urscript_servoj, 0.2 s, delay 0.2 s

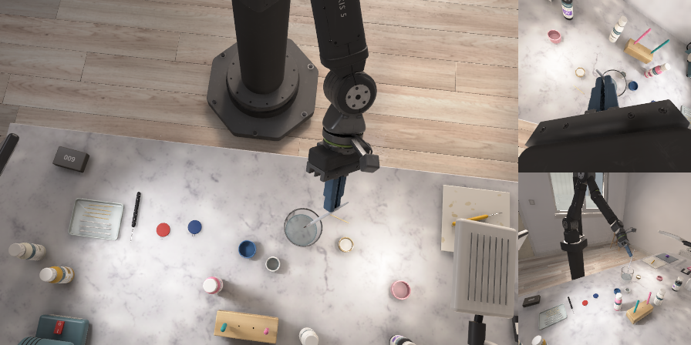R joints -72 37 97 -88 18 66, 288 595 174, 50 55 -67, 86 -21 47, 4. Camera 471 629 1007, -13 -19 -97, -79 61 -2
servoj([-1.2513, 0.6505, 1.6868, -1.5388, 0.3097, 1.1445])
rq_move(247)

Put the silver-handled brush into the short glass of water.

servoj([-1.2241, 0.7484, 1.6912, -1.8915, 0.3059, 1.4929])
rq_move(255)
